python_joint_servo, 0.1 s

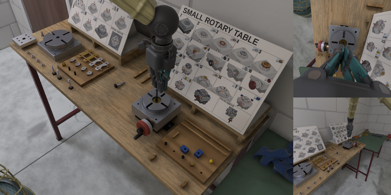R joints 132 -3 -44 96 -138 55 -134, 709 -551 1044, 0 0 -100, 97 -25 0, 4. Torso joints 654. Base. Camera 181 -946 1650, 53 45 -71, 65 -76 0
arm.servo_j([2.301, -0.058, -0.770, 1.675, -2.412, 0.964, -2.333])
arm.gripper.move(0.004)
torso.move(0.654)
base.move(0.000, 0.000, 0.000)

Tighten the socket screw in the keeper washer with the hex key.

arm.servo_j([2.300, -0.058, -0.769, 1.678, -2.411, 0.961, -2.333])
arm.gripper.move(0.000)
